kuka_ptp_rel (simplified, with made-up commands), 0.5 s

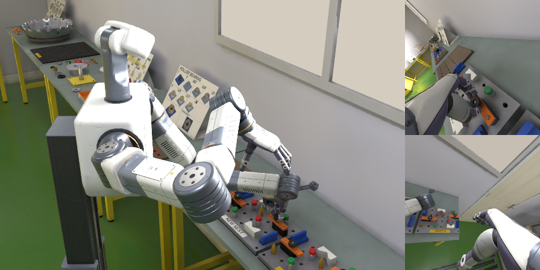R joints 108 50 -81 128 -103 93 -103, 461 -151 454, 0 0 -100, 100 0 0, 96, tips 15 -12 123, 21 106 124, 4 106 125, -13 107 122, -28 104 102. L joints 35 -7 -21 61 -28 -116 115, 567 165 66, 0 2 -100, 22 -97 -2, 26, tips 16 -26 125, 23 -67 126, 6 -67 126, -10 -40 66, -21 -39 60. Torso joints 887. Base. Camera 295 -1302 1126, 0 90 -44, 100 0 -1

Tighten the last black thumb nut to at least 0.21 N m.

R: PTP_REL {A1 -0.09, A2 0.29, A3 0.01, A4 0.01, A5 -0.03, A6 -0.15, A7 -0.23}
L: PTP_REL {A1 -0.01, A2 -0.08, A3 -0.07, A4 -0.20, A5 -0.01, A6 0.08, A7 0.16}
L: GRIP(7.1)
L: SET_thumb({thumb_x 0.0, thumb_y -7.5, thumb_z -2.6})
L: SET_index({index_x 0.2, index_y 5.8, index_z -0.9})
L: SET_middle({middle_x -0.4, middle_y 5.8, middle_z -1.7})
L: SET_ring({ring_x 0.0, ring_y 0.0, ring_z -1.0})
